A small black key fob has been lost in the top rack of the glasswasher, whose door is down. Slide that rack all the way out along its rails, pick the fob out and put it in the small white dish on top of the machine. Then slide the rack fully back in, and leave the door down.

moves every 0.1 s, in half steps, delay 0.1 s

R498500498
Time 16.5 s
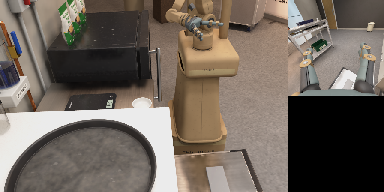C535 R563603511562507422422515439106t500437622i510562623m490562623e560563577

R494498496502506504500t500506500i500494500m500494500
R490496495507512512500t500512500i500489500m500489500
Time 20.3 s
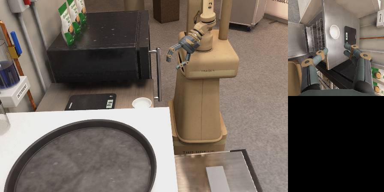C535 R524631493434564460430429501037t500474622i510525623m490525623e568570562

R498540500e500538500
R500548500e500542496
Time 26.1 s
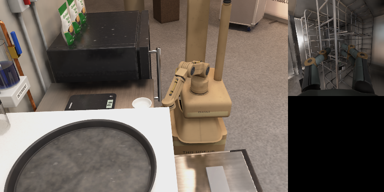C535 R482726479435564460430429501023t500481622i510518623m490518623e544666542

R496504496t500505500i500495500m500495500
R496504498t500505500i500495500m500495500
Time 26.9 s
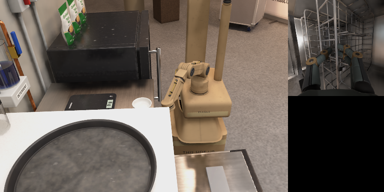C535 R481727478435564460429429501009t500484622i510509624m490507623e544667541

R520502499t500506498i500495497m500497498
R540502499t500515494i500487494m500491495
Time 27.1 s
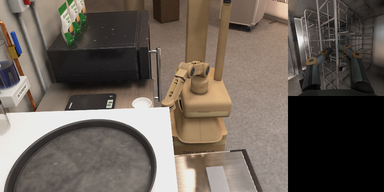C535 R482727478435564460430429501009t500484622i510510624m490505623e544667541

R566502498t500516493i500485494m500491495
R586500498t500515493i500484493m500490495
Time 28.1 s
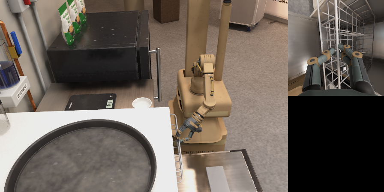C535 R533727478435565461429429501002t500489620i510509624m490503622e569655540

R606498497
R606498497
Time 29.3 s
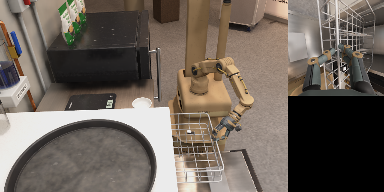C535 R574727477435565461429430501002t500491619i510510624m490504622e593662540

R502498500t500508496i500486493m500490495
R500498500t500501500i500499500m500499500
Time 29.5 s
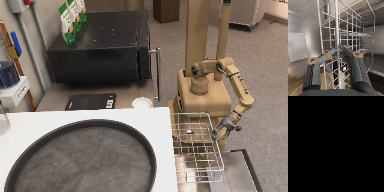C535 R574727477435565461429430501002t500491620i510510624m490504622e593662540

Rt500499500i500501500m500501500
R504494502t500498500i500501500m500502500
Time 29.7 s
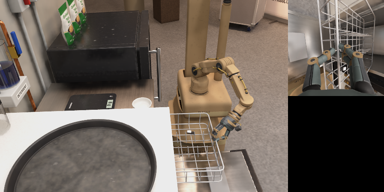C535 R574727477435565460429429501003t500491620i510511625m490505623e593662540

R517476509t500497500i500501499m500502499
R525458518500498500500t500497500i500501499m500501499
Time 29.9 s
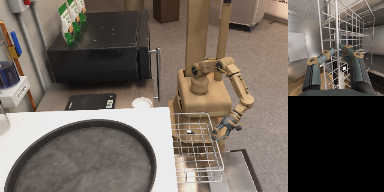C535 R575726478435564460430429501007t500490620i510513625m490509624e593661541

R518454523502486494500t500490501i500510499m500509498
R499460522503474488500t500485502i500513499m500515500
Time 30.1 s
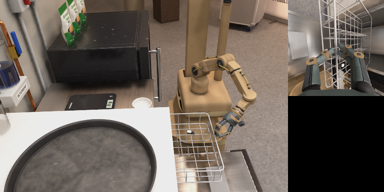C535 R579720481438566457428430497012t500486620i510515624m490510623e593655545

R485472519505460482500t500488502
R479482517508450475500t500494501
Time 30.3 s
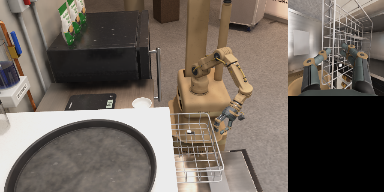C535 R577717483449570450425435485031t500476621i510523623m490521623e587647551

R473488518512450473500i500502500m500504500
R471492516514452475500
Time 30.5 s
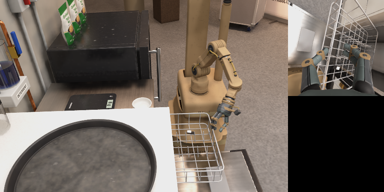C535 R576716484463575445423442472035t500475622i510525623m490523623e584644555

R473496512513462481500
R479496509509472487500
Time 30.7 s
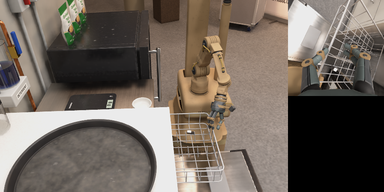C535 R573715486479581444425451456035t500475622i510525623m490524623e578640560

R483498509509478491500
R483502509510482493500
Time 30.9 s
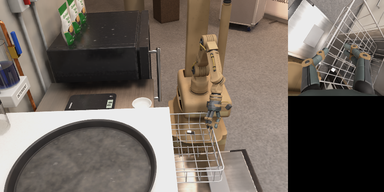C535 R571715487488583445428455448035t500475622i510525623m490525623e574639562

R483504511510484493500
R481502515510482493500
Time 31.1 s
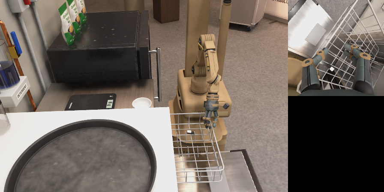C535 R569715488493585448430459442035t500475622i510525623m490525623e573638563

R479504517509480491500
R481506519507478491500
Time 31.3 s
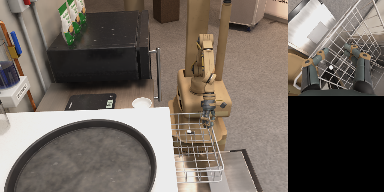C535 R567715490499587450433463436035t500475622i510525623m490525623e571638563

R483506517503474492500
R483506517499474490500
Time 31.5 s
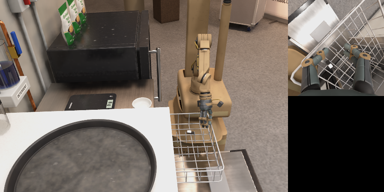C535 R565716492507588452438466429035t500475622i510525623m490525623e569638564

R481508519497472488500
R477508522497466488500
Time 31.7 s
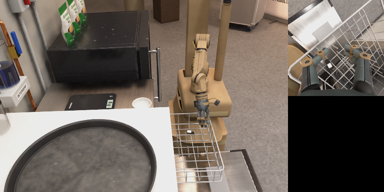C535 R564717494515587453444468424035t500475622i510525623m490525623e567638564

R472512528499458484500
R468514534501450480500
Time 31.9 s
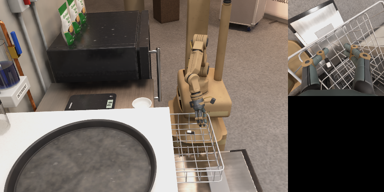C535 R561717497526585455453470417035t500475622i510525623m490525623e564638564

R467516538503448480500
R467518538505452482500
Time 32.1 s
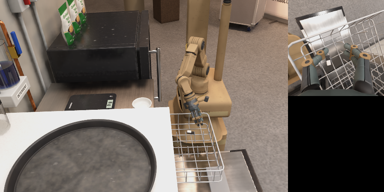C535 R558719501541582461468474409035t500475622i510525623m490525623e559641561

R474516532505462486500
R483512521505472492500
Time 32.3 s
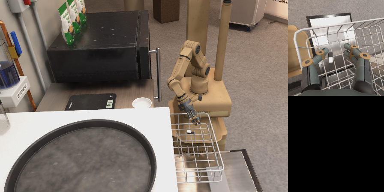C535 R555721506553580470482477404035t500475622i510525623m490525623e552644558

R491506511504484498500
hold
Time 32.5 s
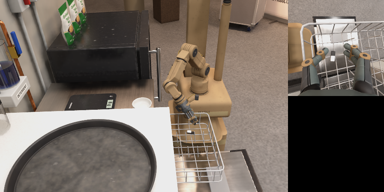C535 R553722508557579477491479403035t500475622i510525623m490525623e548648556

hold
hold
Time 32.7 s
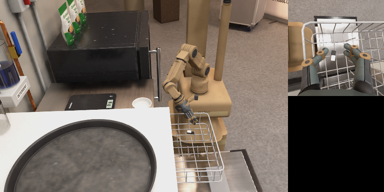C535 R553722508557579477491479403035t500475622i510525623m490525623e548648556

R490524501500498500500t500501500i500499500m500499500
R478548499500494500500t500506499i500494499m500495499
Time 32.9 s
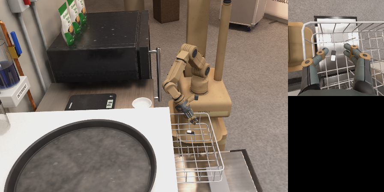C535 R553722508557579478491479403035t500475622i510525623m490525623e548648556

R472560500500492500500t500501500i500498500m500498500
R472562500500492500500t500504499i500496499m500496499
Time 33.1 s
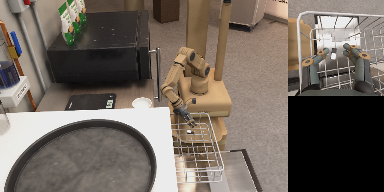C535 R550729508558579479494479402030t500478621i510522623m490522623e546651553

R482552499t500513496i500489497m500490497
R492538499t500502500i500498500m500498500
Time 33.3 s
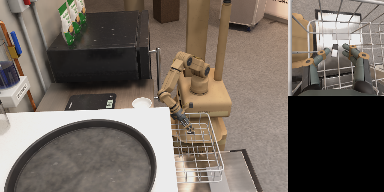C535 R547735508559578481497479402028t500479621i510521623m490521622e542656551

R498528500t500507498i500494498m500494499
R500522500t500493503i500505502m500504502
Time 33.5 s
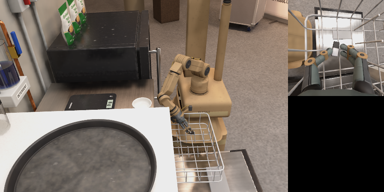C535 R547739508559578481497479402018t500484620i510516622m490517622e540659549

R500512500
Rt500494502
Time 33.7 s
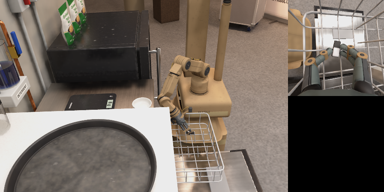C535 R547741508559579481496479402019t500484620i510517622m490517622e540661549

Rt500493502
R500504500t500492502i500501500
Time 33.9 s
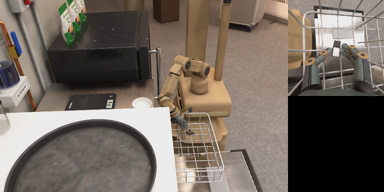C535 R547741508559579481496479402022t500484620i510520623m490520623e540661549

Rt500498502i500497500m500497500
Rt500501502i500494500m500495500
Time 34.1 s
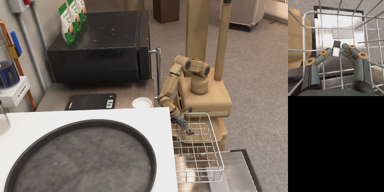C535 R547741508559579481496479402022t500484620i510521623m490520623e540661549

Rt500501502
Rt500502501i500494500m500495500
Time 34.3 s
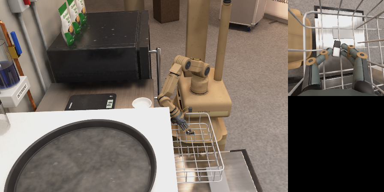C535 R547741508559579481496479402018t500485621i510517623m490517623e540661549

Rt500503501i500494500m500495500
Rt500503501i500494500m500495500
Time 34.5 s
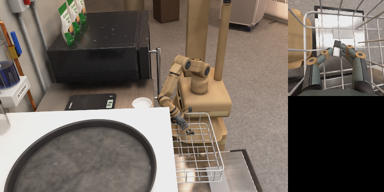C535 R547741509559579481497479402013t500486622i510513623m490515623e540661549

Rt500498501i500494500m500499500
Ri500494499m500500499
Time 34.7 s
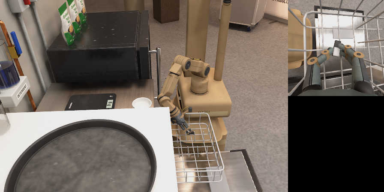C535 R547741508559579481497479402011t500487622i510510624m490514624e540660549

Ri500494499
Rt500501500i500499499m500498499
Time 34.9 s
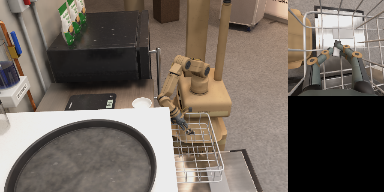C535 R547741508559579481496479402010t500487622i510507623m490515623e540661549

Rt500506498i500496498m500493498
R500502498t500512495i500493496m500489496
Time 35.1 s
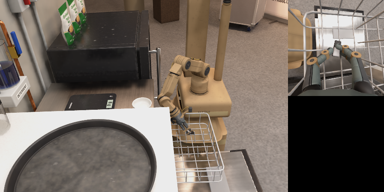C535 R547741508559579481497479402009t500487622i510506623m490515623e540661549

R500488498t500515493i500490495m500487495
R502470498t500513494i500493497m500486495
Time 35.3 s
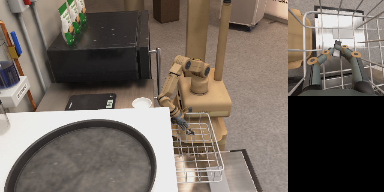C535 R547741508559579481497479402004t500489621i510502620m490514623e540661549

R510452499t500507498i500499500m500489497
R518440499m500488496
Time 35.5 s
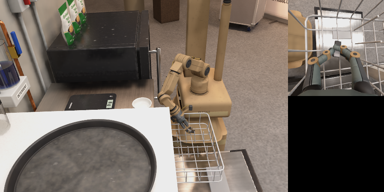C535 R547736508558579481497479402003t500490620i510500620m490515623e541659550

R522436495t500507497m500487495
R521438489500504498500t500509496i500498499m500486495
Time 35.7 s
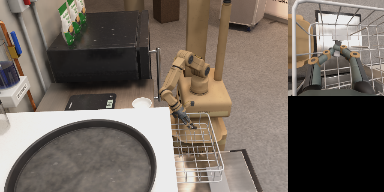C535 R550729508558579481497479402003t500490621i510500620m490515623e544654552

R510446477501524492500t500511495i500497498m500485494
R500454466503546486500i500496498m500484494
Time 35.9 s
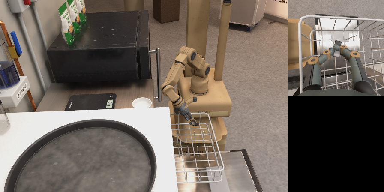C535 R552723506558579478492479403003t500490621i510500620m490515623e547651553

R491458457503560482500t500512495i500495498m500483494
R485462451501566482500
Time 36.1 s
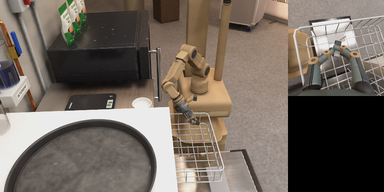C535 R551716500556575465466482408002t500490621i510500620m490515623e548648556

R483464449499564482500
R483468453499558482500
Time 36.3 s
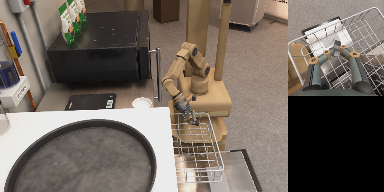C535 R549713496552572454448484416002t500491621i510500620m490515624e549647557

R487474463499548486500
R492482474497534490500
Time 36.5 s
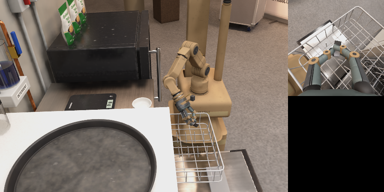C535 R548710491546569444431488429002t500491621i510500620m490515624e550645559

R495492486498518496500t500509496i500497499m500484494
Rt500507497i500499499m500486495
